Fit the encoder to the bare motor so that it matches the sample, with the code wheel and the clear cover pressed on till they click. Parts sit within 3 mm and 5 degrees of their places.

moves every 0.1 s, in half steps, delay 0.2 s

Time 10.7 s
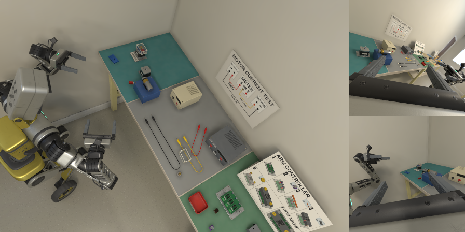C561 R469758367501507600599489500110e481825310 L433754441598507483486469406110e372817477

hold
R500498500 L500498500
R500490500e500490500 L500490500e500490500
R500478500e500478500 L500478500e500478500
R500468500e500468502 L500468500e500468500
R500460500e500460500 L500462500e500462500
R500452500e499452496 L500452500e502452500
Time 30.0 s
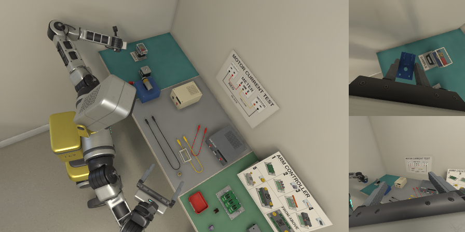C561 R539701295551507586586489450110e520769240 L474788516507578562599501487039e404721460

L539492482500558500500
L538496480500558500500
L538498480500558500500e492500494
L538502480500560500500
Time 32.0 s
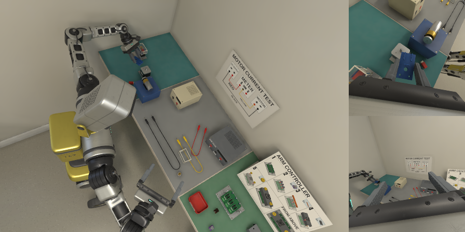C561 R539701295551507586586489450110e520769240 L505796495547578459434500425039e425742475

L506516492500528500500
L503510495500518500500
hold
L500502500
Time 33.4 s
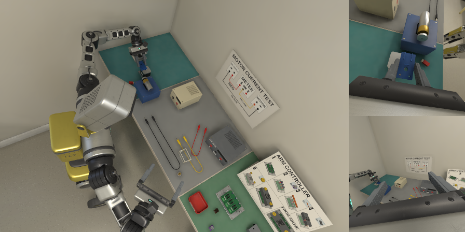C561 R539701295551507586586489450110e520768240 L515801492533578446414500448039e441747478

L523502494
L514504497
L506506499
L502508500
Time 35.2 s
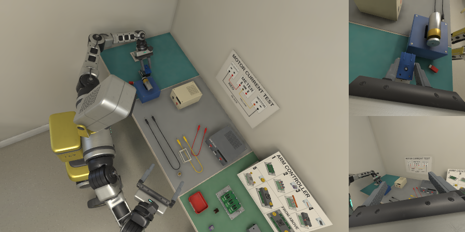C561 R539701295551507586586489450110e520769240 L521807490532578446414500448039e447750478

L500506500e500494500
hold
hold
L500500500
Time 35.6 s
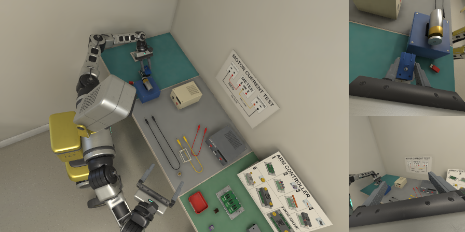C561 R539701295551507586586489450110e520769240 L521809490532578446414500449039e447749478

hold
L500504500
L500508500500500500515
hold
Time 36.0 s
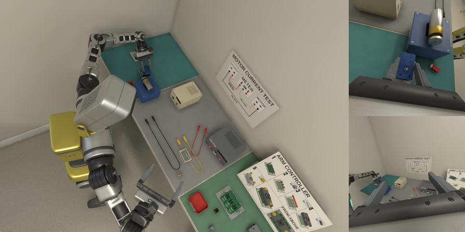C561 R539701295551507586586489450110e520768240 L521809490532578446414500449039e447749478

hold
hold
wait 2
L500486500
L500470500
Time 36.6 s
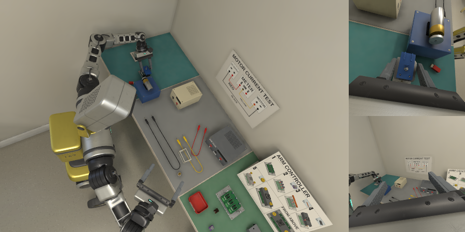C561 R539701295551507586586489450110e520768240 L521809490532578446414500449054e447749478

L500448500
L501436494500498500482
L509432471
L521438441498498500500
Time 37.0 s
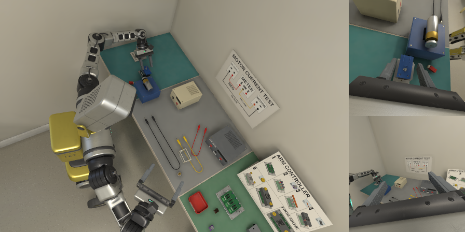C561 R539701295551507586586489450110e520768240 L521800490532578447414500449045e445747478

L529456417498496500500
L534474405
L535488399498496499500
L536496396498494499500
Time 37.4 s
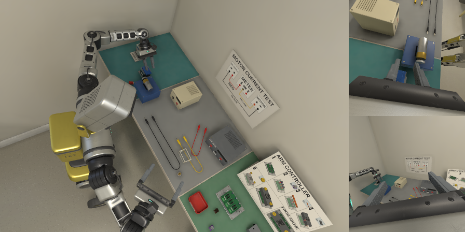C561 R539701295551507586586489450110e520769240 L527790474533578447415500447036e441745478

L534500397498494500500
L534500397500494500500
L537500398500494498500e525498502
L537500398498494499500e535498502
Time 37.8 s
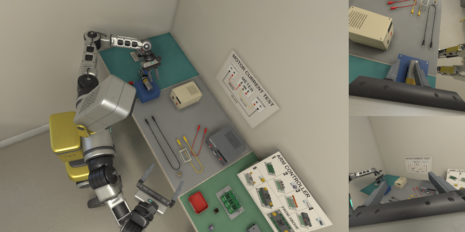C561 R539701295551507586586489450110e520768240 L535789452536578448418500443036e443746478

L537500398498494499500
L534500397500494498500
L534498397500492498500
L535498399498492500500
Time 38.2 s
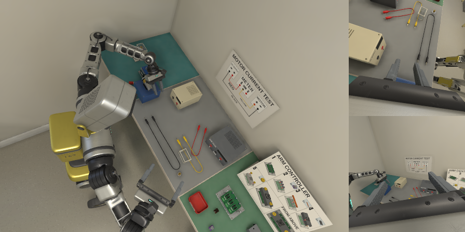C561 R539701295551507586586489450110e520768240 L543789430539577449420500439036e452746478

L537500398498492500500
L536500396500494498500e578498483
L534500397500494498500e583494476
L535498399498492499500
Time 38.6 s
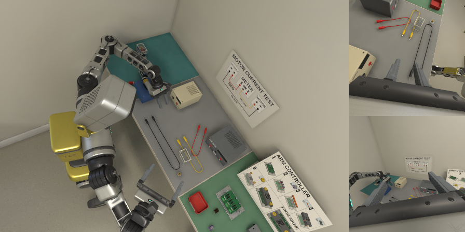C561 R539701295551507586586489450110e520768240 L551789408542576451424500435036e468747475

L537500398498492500500
L537500398500492500500
L537500398500492498500
L535498399498492499500e581500437
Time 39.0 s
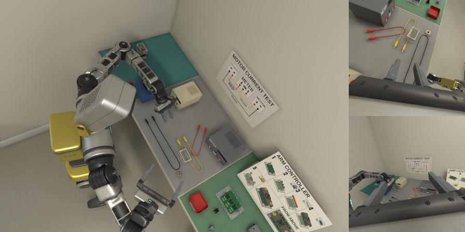C561 R539701295551507586586489450110e520768240 L559789386544576453427500431036e488746467

L535500399498492499500e577500429
L535500399500492498500e574500422
L535502399500494500500e568500417
L535500399500494500500
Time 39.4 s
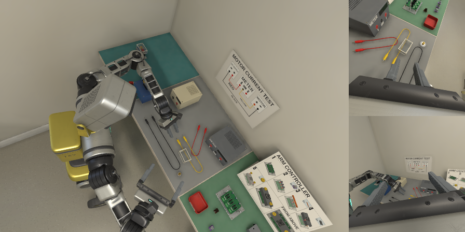C561 R539701295551507586586489450110e521769241 L566789364548575455431500427036e505746452

L535504399500494498500
L535512401498494499500
L533534407498494499500
L531552416500494498500
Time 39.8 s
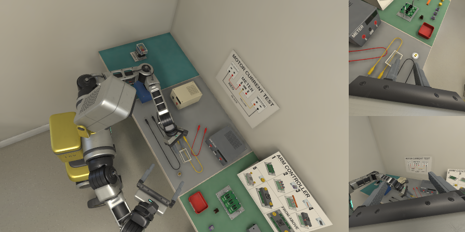C561 R539701295551507586586489450110e520768239 L573790345550575456434500425036e515747437

L524572432500494498500
L517586453
L510584473500496500500e496544460
L505572488e494536475
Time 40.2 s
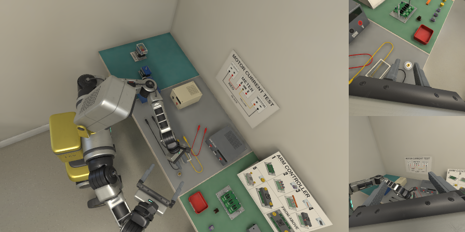C561 R539701295551507586586489450110e520768239 L579802328552575458437500422036e520754418

L501552498e495524489
L500534502
L500514502
L500504500
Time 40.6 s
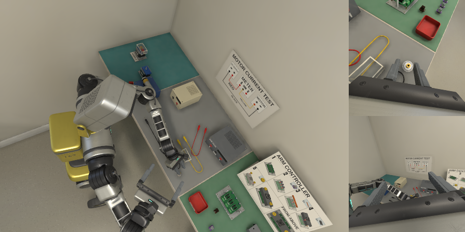C561 R539701295551507586586489450110e520769240 L580816325552575459438500421036e520762411

hold
L500500500500498500500
hold
hold
L497508495
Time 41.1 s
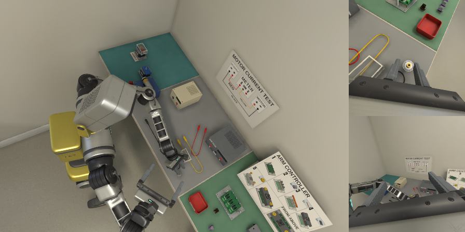C561 R539701295551507586586489450110e520768240 L580817325553575459439500421036e520762411

L494516491498500500500
L497524486
L503528487
L506522490
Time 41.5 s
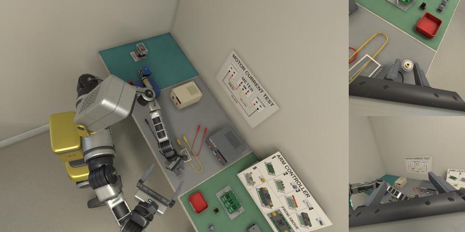C561 R539701295551507586586489450110e520768240 L580818324553574459439500421036e519763410

L507514494
L503508497
hold
hold
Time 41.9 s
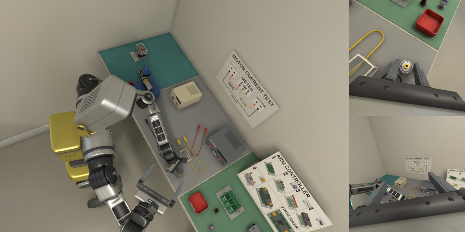C561 R539701295551507586586489450110e520768240 L581823322553574459439499421036e519766407

L500498500500500498471
hold
L500500500500500500500
hold
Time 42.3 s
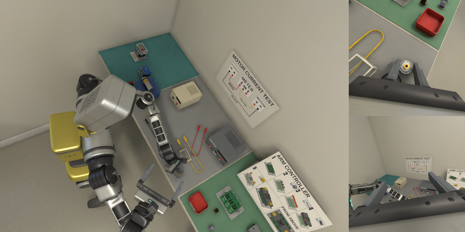C561 R539701295551507586586489450110e520768240 L581823322553574459439500421012e519766407

hold
hold
L500484500
L500466502
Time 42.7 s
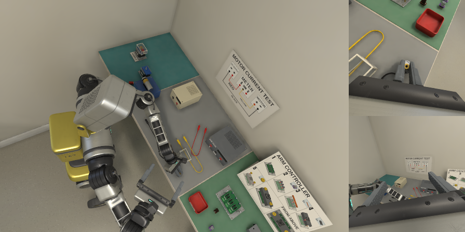C561 R539701295551507586586489450110e520768240 L581823322553574459439500421012e519766407

L498444509500498500500
L494426516500494500500
L488414534500492500500
L483412556500490500500e501448564
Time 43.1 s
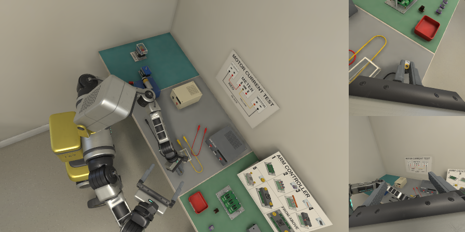C561 R539701295551507586586489450110e520769240 L580812324554574460440500420012e520761410

L477422576500490500500e495450573
L472436587500488502500
L468450596500488502500
L467458601500488500500
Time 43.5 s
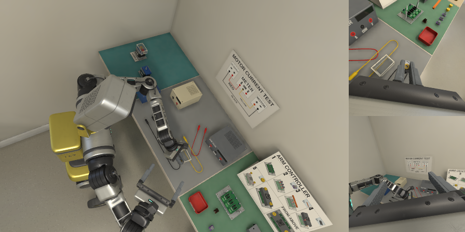C561 R539701295551507586586489450110e520769240 L576797336557574463446500416012e520753421

L466466605500486500500
L464474606500486502500e453478586
L465480608500486502500e443480588
L465484610500486502500e435486586
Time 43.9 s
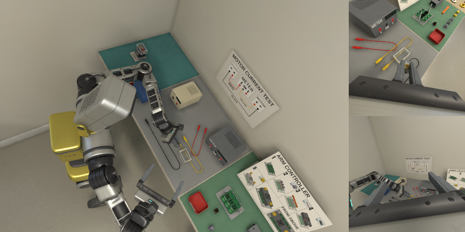C561 R539701295551507586586489450110e521769240 L569788357560574469454500411012e513748440

L465488610500484500500e428494577
L463490610500484500500e421492573
L463496610500484502500
L463500610500484502500
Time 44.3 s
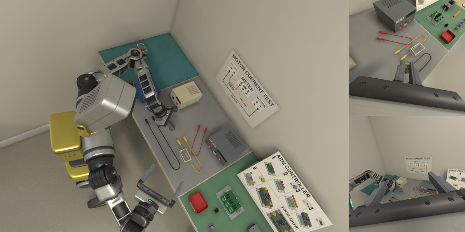C561 R539701295551507586586489450110e520768240 L561784380563574475464499407012e499745458

L465496610502484500500
L463500610500484500500
L463500610500484500500e390492539
L463502610500484502500e388488532
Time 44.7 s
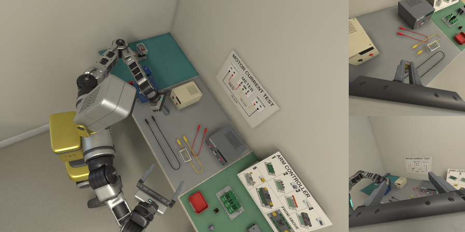C561 R539701295551507586586489450110e520768240 L552783407566574484477500403012e473745474

L463502610500484502500
L463504610500486500500
L463504610502486500500
L463504610502484500500
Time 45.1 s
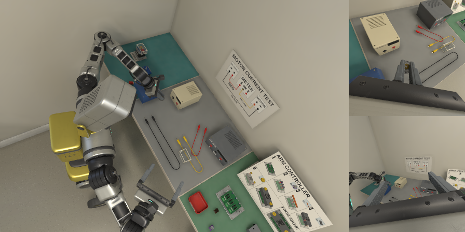C561 R539701295551507586586489450110e520769240 L544784430567574491488499401012e449743478

L463504610500484500500
L463506610500486500500
L463510608500486500500
L463512608500486502500
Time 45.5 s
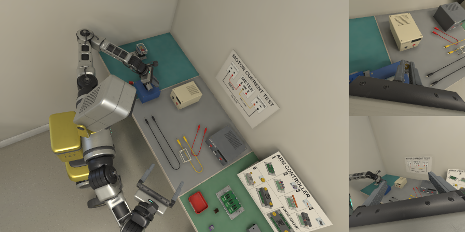C561 R539701295551507586586489450110e520769240 L536785451567574498498500400012e433743477

L463514608500488502500
L463518608500490500500
Re500502500 L464526604500490500500e468504487
L468532596502490500500
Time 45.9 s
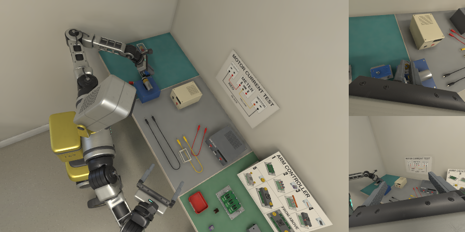C561 R539701295551507586586489450110e520769240 L527788477567574505508500400012e418741472

L476540572502492500500
L482548546500494500500
L491542523500496500500
L498528507
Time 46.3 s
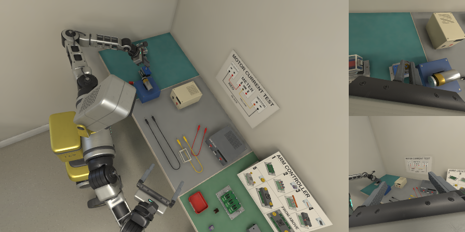C561 R539701295551507586586489450110e520769240 L521796493567574509513500401012e416742471

L500514500
L500504498
hold
L500500500
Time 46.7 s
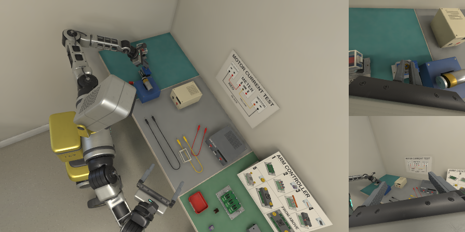C561 R539701295551507586586489450110e520769240 L521800494567574509514500401012e417742471

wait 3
L500500498
L501502498
L500504498
L500506500
L500506500
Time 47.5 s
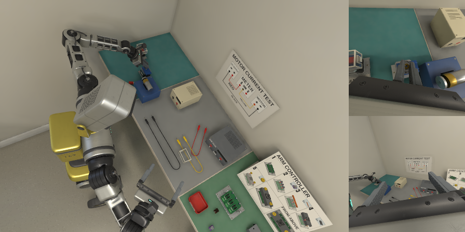C561 R539701295551507586586489450110e520768240 L521801494567574509514500401012e417742471

L500508500
L500510500
L500510500
L500508500
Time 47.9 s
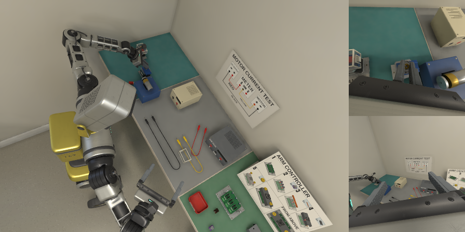C561 R539701295551507586586489450110e520768240 L521802494567574509514500401012e417742472

hold
hold
hold
L500504500
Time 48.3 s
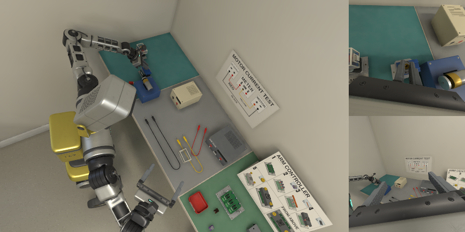C561 R539701295551507586586489450110e520769240 L521803494567574509514500401012e417742472

L500508500
L500512500
L500514500
L502516500
L502522500500500502500
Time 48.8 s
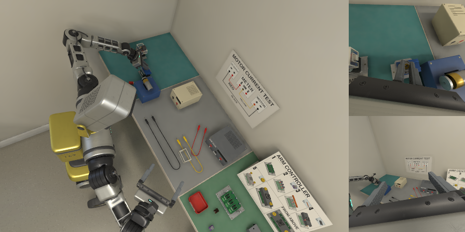C561 R539701295551507586586489450110e520768240 L521805494567574509514500401012e418742472

L502526501
L502530501
hold
hold
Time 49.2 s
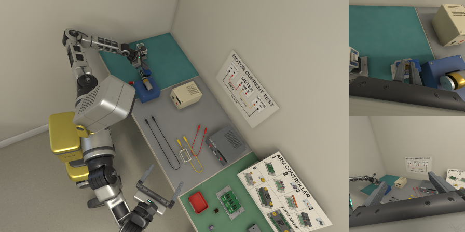C561 R538701295551507586586489450110e520769240 L521805494568573510514501401012e418742472

L500518500
L500508500
L500500500
L500492500
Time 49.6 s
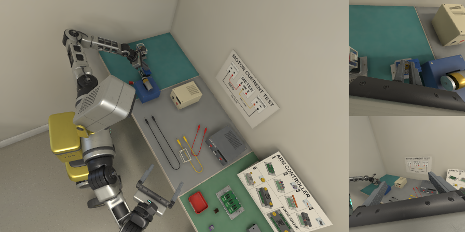C561 R539702295551507586586489450110e520769240 L521806494568573510514501401012e418742472

L500488500
L500486500
hold
hold
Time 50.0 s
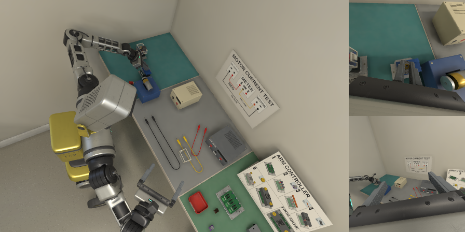C561 R539701296551508586586489450110e520768240 L521806493566575509514500401012e418742472

L500492500
L498498500501500498516
hold
L496504499
hold
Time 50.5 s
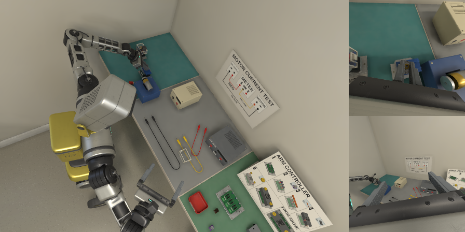C561 R539701295551507586586489450110e520768240 L522805494567574510514501401028e418742472

hold
hold
hold
hold
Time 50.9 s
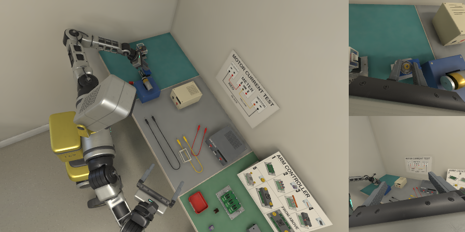C561 R539701295551507586586489450110e520769240 L521805494567574510514500401028e418742472

L500488500
L498474499
L493458496
L486454487
L463474468499502502500e458500479
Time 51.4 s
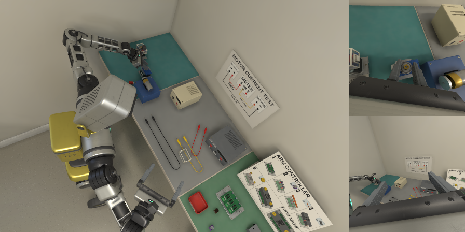C561 R539701295551507586586489450110e520769240 L521802493566574510514501401028e416741471

L440506449499502504500e447498470
L430532441499504504500e444492464
L432544443499504506500e448488465
L440556449498504507500
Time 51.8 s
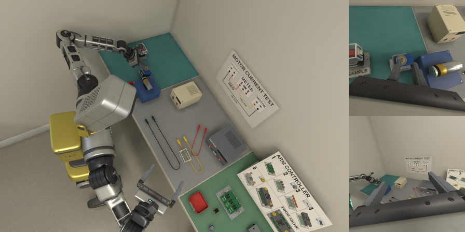C561 R539701295551507586586489450110e520768240 L512799485565575509513501401028e406740465

L450560455497504505500
L461556466499504504500
L469548475
L482536484
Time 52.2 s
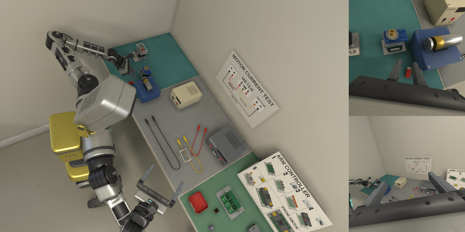C561 R539701295551507586586489450110e520768240 L499810475562578506510500401028e400738461

L489522490
L497510495
hold
L500500500
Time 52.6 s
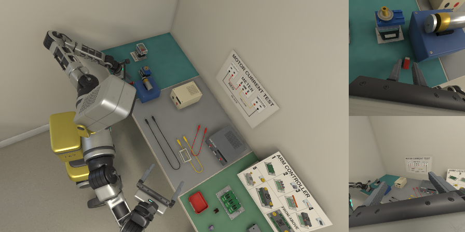C561 R539701295551507586586489450110e520768240 L496817472562578506509500400028e400738460

hold
hold
L504508501500500502500
L511516501
L515524501
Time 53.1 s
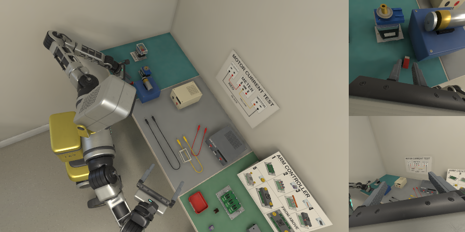C561 R539701295551507586586489450110e520768240 L496817472562579506509500400028e400738460

L515526501
L513522501
L509514502
L504506501
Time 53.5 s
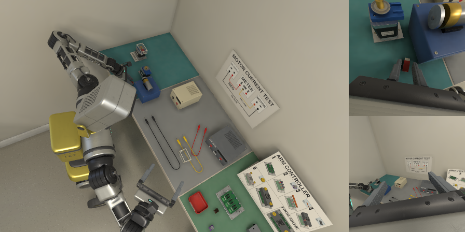C561 R539701295551507586586489450110e520768240 L499823472561579506509500400028e404741464

hold
hold
L500500500500500500480
hold
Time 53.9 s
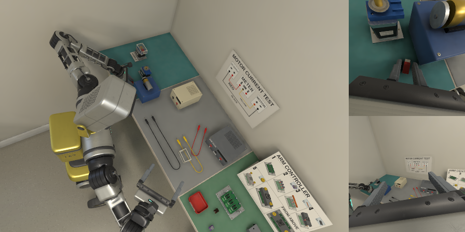C561 R539701295551507586586489450110e520768240 L500824472561579506509500400028e405742465

hold
hold
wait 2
L500486500
L500468500
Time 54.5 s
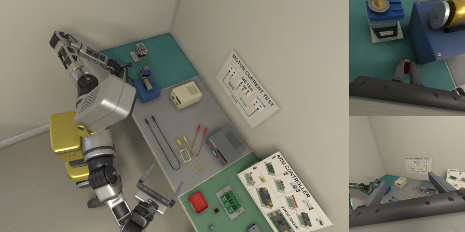C561 R539701295551507586586489450110e520768240 L500824472561579506509500400015e405742465

L500450498
L500440500500502500500e477492481
L502438501500514500500e482490484
L507442502500528500500e492494492
